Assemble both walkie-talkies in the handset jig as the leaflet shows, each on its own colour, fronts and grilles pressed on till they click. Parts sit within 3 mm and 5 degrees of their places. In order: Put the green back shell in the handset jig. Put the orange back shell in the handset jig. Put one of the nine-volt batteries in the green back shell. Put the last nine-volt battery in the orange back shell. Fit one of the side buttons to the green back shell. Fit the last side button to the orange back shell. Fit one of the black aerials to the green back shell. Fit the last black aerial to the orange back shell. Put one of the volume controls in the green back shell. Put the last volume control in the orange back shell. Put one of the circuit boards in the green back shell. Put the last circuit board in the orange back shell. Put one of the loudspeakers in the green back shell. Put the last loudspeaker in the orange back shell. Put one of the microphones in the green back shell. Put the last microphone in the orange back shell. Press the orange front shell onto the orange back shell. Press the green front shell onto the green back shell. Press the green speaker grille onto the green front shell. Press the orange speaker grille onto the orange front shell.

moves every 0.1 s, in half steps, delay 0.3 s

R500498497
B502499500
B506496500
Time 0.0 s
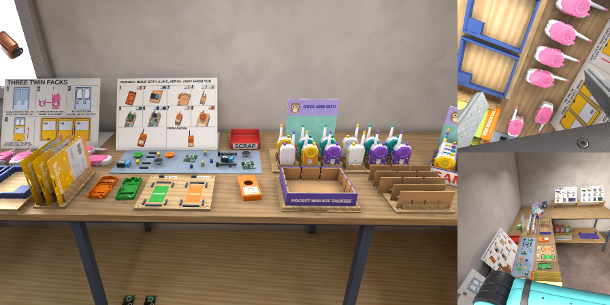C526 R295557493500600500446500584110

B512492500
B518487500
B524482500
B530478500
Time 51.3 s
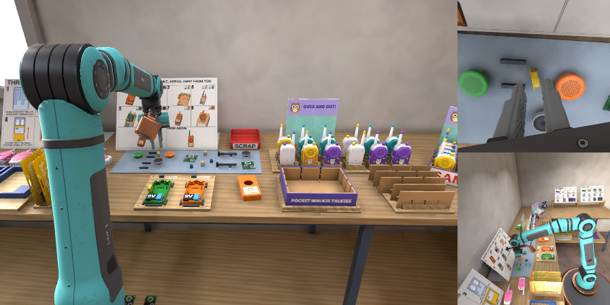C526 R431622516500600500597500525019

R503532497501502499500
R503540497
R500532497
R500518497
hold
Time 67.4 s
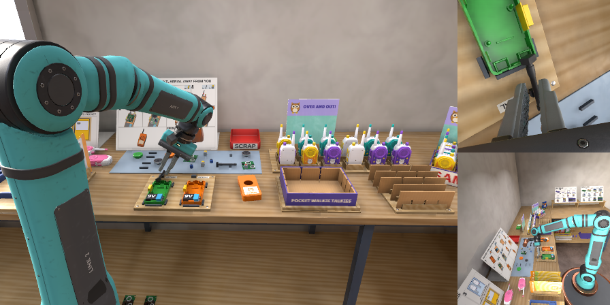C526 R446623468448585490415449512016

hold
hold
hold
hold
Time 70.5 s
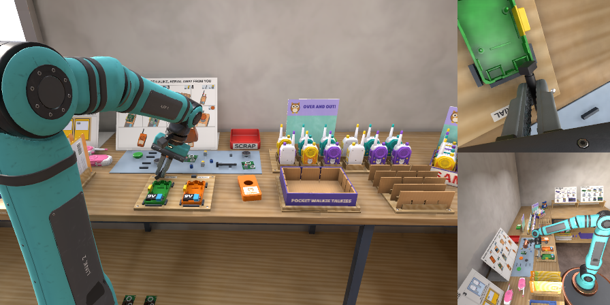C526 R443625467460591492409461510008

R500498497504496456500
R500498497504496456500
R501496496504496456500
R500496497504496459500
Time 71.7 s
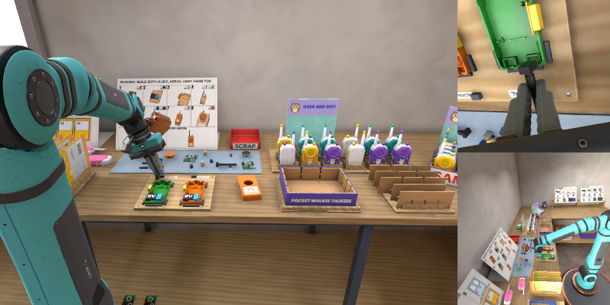C526 R444624467535594499406535503008

hold
hold
R500504497499502501500
R500510497
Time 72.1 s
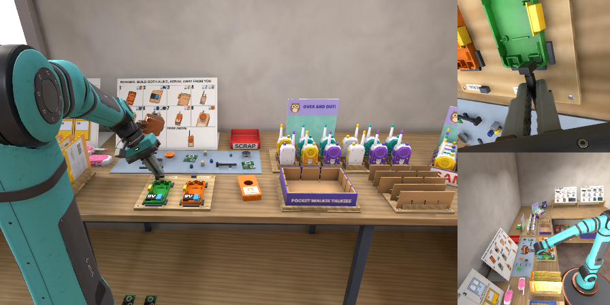C526 R444624467546589500411546503008

R500514497
R500512497
R500512497
R499512499
hold
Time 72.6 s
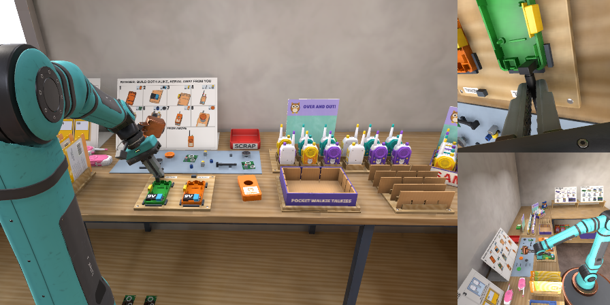C526 R444626467546589499411546503008

hold
hold
R500500497500500500515
R500500497500500500504
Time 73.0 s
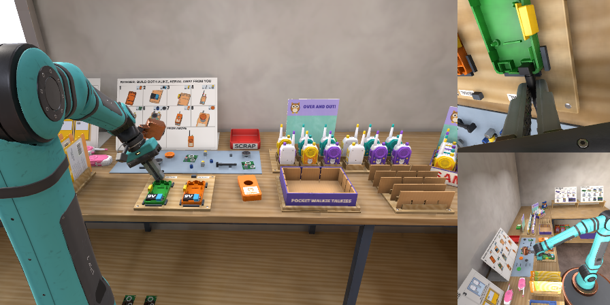C526 R444628467546589499411546503008

hold
hold
hold
hold
hold
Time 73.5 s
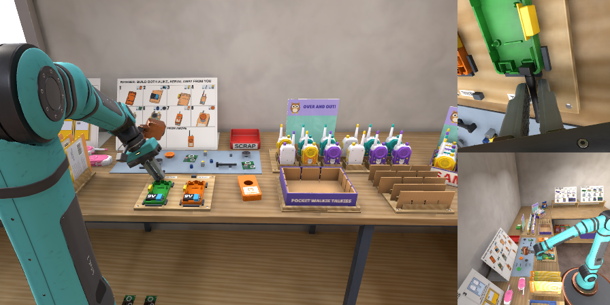C526 R444628467546589499411546503011

R492486497
R484470499
R484458499
R496452499501504501500
R525450509501524507500
R554446520503548514500
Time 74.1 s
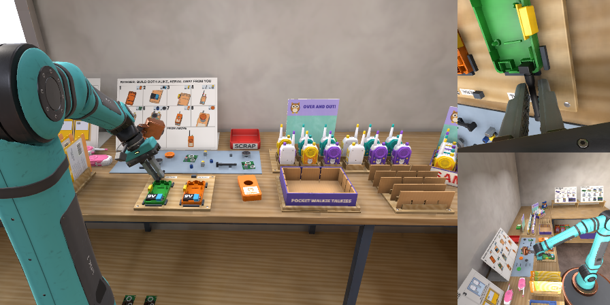C526 R443627467546589499411546503012

R580456533504568521505
R593472537507580524503
R597488541511584523500
R599494543513586521500
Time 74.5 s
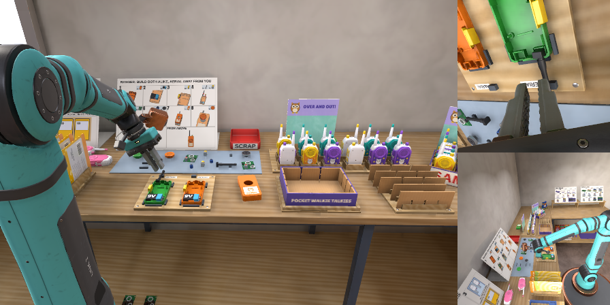C526 R446618468542591495410542514012

R599498546515586518500
R599498546518586516503
R599500548521584513500
R599502548521582510500
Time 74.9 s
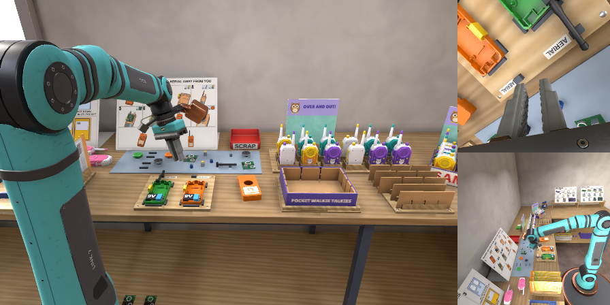C526 R462615475523596484423528557015

R596508548523580509500
R593514546523576506500
R576524537520562503500
R558530527514546500505
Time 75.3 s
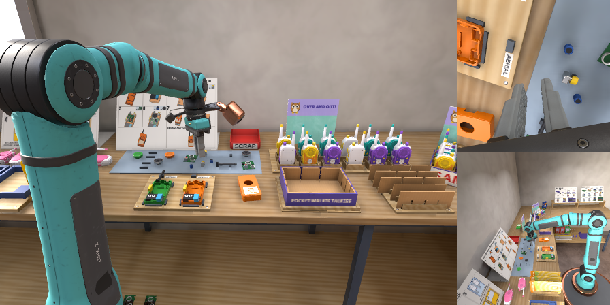C526 R479615484506599488459514590018

R534526514507526499500
R514514506504512499497
hold
hold
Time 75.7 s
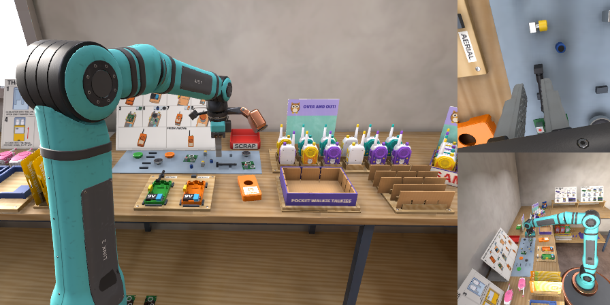C526 R493619491500600498497502600023

hold
hold
hold
R500520497
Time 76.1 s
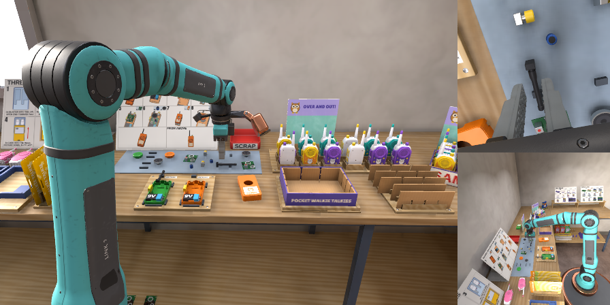C526 R495621492500600500503500600020

R501540496
R501550496
R500540497
R499524496
R499510499
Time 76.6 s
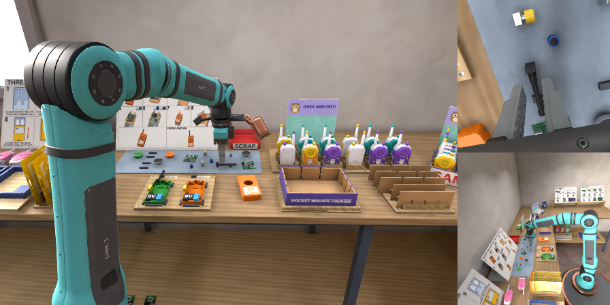C526 R495626492500600500503500600020

hold
R499498499500502500481
hold
R500496497
